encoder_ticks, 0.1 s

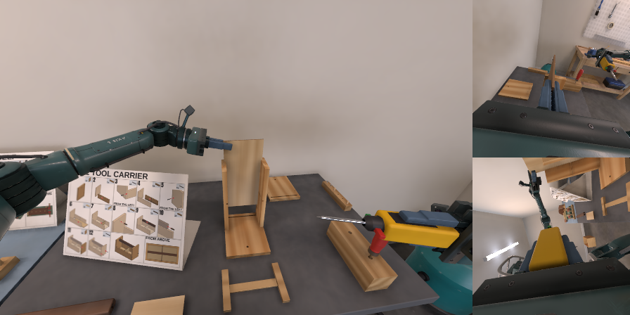R joints 52 86 -65 102 -2 74 -12, 377 -265 301, 1 100 0, 0 0 -100, 42. L joints 88 47 -86 77 -22 48 -74, 599 112 342, 25 -94 -23, -97 -26 0, 3. Torso joints 431. Base. Head 9 29. Camera 120 13 566, 87 13 -48, 15 -99 0
2640,3021,1308,3209,2024,2884,1908,42,3051,2577,1067,2918,1796,2589,1202,3,431,0,0,2048,2146,2374

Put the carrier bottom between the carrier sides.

2640,3022,1308,3210,2026,2884,1907,32,3043,2577,1069,2918,1796,2587,1195,0,431,0,0,2048,2146,2374
